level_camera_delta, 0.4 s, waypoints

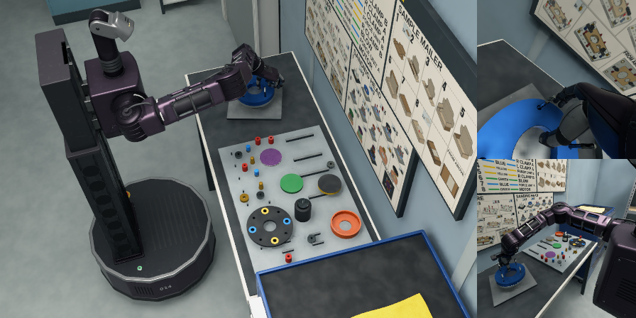R 11 1507 1537, -7 100 2, 99 6 15, 56, tips 13 5 104, 20 74 105, 5 74 105, -8 33 55, -18 33 50. Base. Camera 1577, -5 78 62, 100 7 0

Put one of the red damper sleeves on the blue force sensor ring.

R500443497500501500499t500499500i500499500m500501500r500500500l500500499 B500500500
